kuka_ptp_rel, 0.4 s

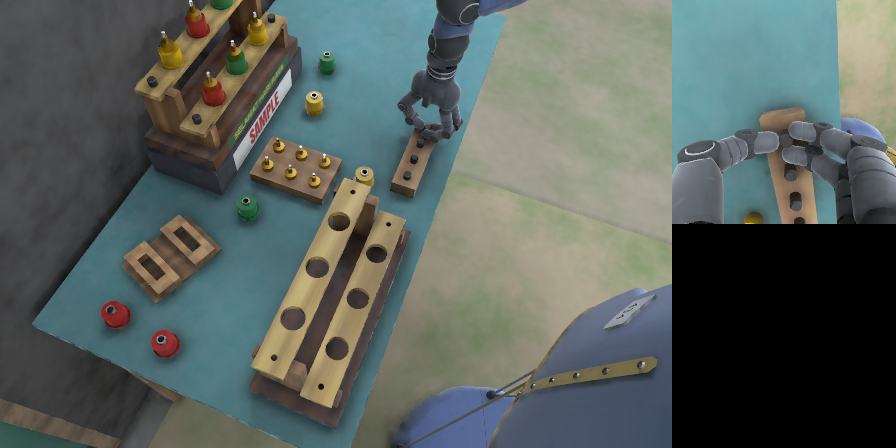R joints 113 55 -126 117 -69 4 -40, 655 -372 39, 0 0 -100, -99 -14 0, 6, tips 0 -17 158, 15 15 160, -15 9 159. Torso joints 631. Base. Camera 289 363 944, 33 -38 -86, -73 -68 2

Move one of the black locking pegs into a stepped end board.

PTP_REL {A1 0.15, A2 0.05, A3 0.08, A4 0.02, A5 -0.16, A6 0.14, A7 -0.02}
GRIP(0.0)
SET_thumb({thumb_x 0.0, thumb_y 1.5, thumb_z -0.2})
SET_index({index_x 0.0, index_y -1.1, index_z -0.8})
